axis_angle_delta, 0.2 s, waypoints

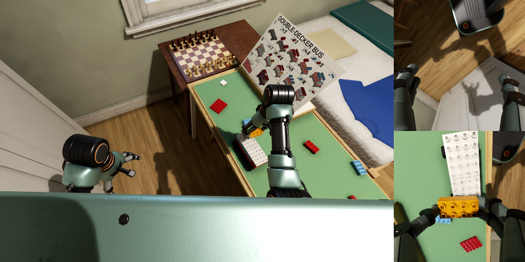R 463 -234 150, -1 1 -100, -36 93 1, 57, tips 0 -39 145, 12 36 146, -12 35 146. L 259 258 196, 0 0 -100, -93 36 0, 126, tips 0 75 145, 12 -74 147, -12 -74 147. Base. Camera 116 2 816, 46 1 -89, 2 -100 0

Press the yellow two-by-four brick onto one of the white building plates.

right position: 1.0 2.6 -0.7; rotation: -0.01 -0.11 0.99 4.4; gripper: 4.2; thumb: 0.0 3.2 -1.0; index: 0.0 -2.6 -0.7; middle: 0.0 -2.6 -0.7
left position: 0.0 0.0 0.0
base: 0.0 0.0 0.0
